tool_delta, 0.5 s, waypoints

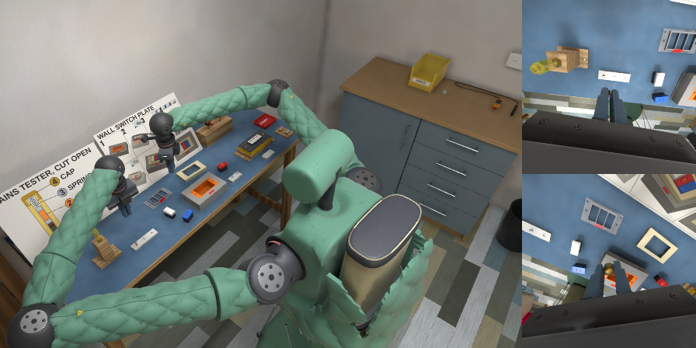R -355 994 1091, 0 100 0, -4 0 100, 18. L -473 996 860, 0 100 1, 70 -1 72, 5. Camera 1987, 0 69 73, 100 0 0

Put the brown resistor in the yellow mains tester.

R500500500500500500494 L511437461501500500501
